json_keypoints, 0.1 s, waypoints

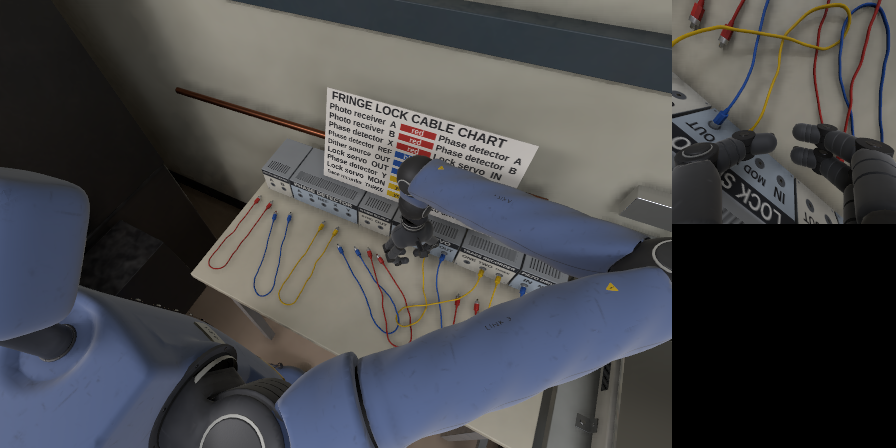R 632 -283 75, 3 -7 -100, -63 77 -7, 16, tips 0 -20 159, 15 19 160, -15 19 160. Base. Camera 135 -369 1001, 45 31 -84, 47 -88 -7
{"arm": {"points": [628.6, -275.2, 194.3, 643.2, -297.0, 75.8, 620.3, -269.1, 73.4], "thumb": [0.0, -19.8, 158.9], "index": [15.2, 19.0, 160.4], "middle": [-15.2, 18.9, 160.2]}, "base": [0.0, 0.0, 0.000]}

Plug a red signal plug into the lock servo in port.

{"arm": {"points": [626.1, -222.2, 194.1, 641.7, -236.1, 74.5, 613.6, -213.4, 73.7], "thumb": [0.0, -20.5, 159.1], "index": [15.2, 18.7, 159.7], "middle": [-15.2, 19.4, 159.3]}}
